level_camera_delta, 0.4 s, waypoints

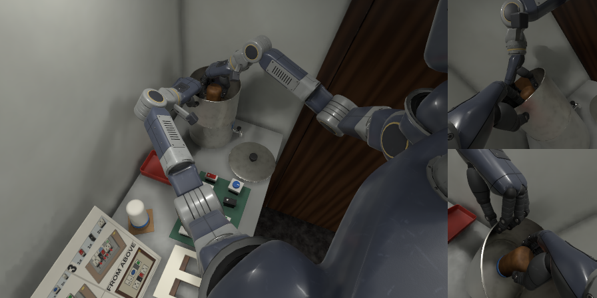R 32 689 739, 1 100 1, -93 0 38, 44, tips 14 19 124, 22 79 126, 4 78 126, -13 70 121, -28 72 109. L -24 667 667, 24 89 39, -46 46 -76, 0, tips 15 -39 124, 21 -53 125, 4 -55 124, -13 -65 120, -27 -77 109. Base. Camera 1638, 7 81 58, 100 -9 0

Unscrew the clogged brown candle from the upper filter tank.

R501497498499464500485t504536488i498475495m501485496r500500500l500500500 L500501501500499499500t503477490i499508497m501512493r500503499l499503500 B500500500
